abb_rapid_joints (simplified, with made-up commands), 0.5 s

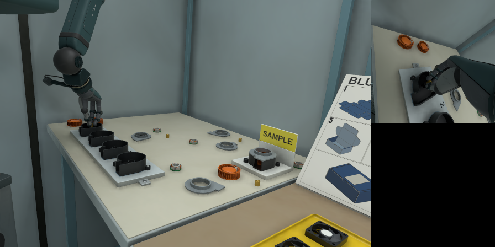R joints -2 77 131 -66 0, 377 28 51, 1 0 -100, 100 5 1, 2, tips 15 38 124, 24 56 125, 6 54 126. Torso joints 916. Base. Camera -354 -562 286, 92 31 -24, 33 -94 5
MoveAbsJ [-2.4,77.3,131.2,-65.9,-0.3], v10, fine, tool0;
g_MoveTo 2.3;
Set_thumb [15.0,37.7,123.9];
Set_index [24.1,55.9,125.3];
Set_middle [6.1,54.3,125.5];
Set_torso [915.6];
Set_base [0.0,0.0,0.0];

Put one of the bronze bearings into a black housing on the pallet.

MoveAbsJ [-2.4,78.3,130.2,-66.0,-0.3], v20, fine, tool0;
g_MoveTo 0.0;
Set_thumb [16.0,45.0,121.2];
Set_index [22.9,51.1,123.7];
Set_middle [5.9,50.7,124.0];
